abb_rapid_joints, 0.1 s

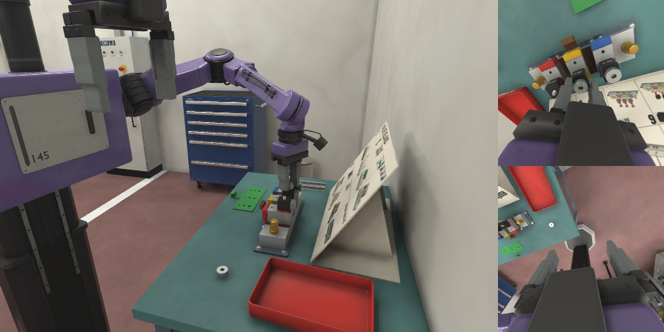R joints 145 23 60 83 99 117 -171, 478 -105 424, 0 0 -100, 0 -100 0, 94. L joints 124 61 43 98 -51 -85 -148, 508 360 128, 0 0 -100, 37 93 0, 34. Torso joints 798. Base. Camera 773 -366 468, -44 82 -35, 88 47 -2
T_ROB_R: MoveAbsJ [144.7,23.4,60.3,82.5,98.9,117.2,-171.3], vmax, fine, tool0;
T_ROB_R: g_MoveTo 94.0;
T_ROB_L: MoveAbsJ [124.1,60.6,42.7,98.5,-51.0,-85.3,-148.5], vmax, fine, tool0;
T_ROB_L: g_MoveTo 33.7;
Set_torso [797.6];
Set_base [0.0,0.0,0.0];

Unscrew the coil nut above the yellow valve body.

T_ROB_L: MoveAbsJ [124.2,60.6,42.7,98.5,-51.0,-85.4,-148.5], vmax, fine, tool0;
T_ROB_L: g_MoveTo 30.0;
Set_base [0.2,0.0,0.0];
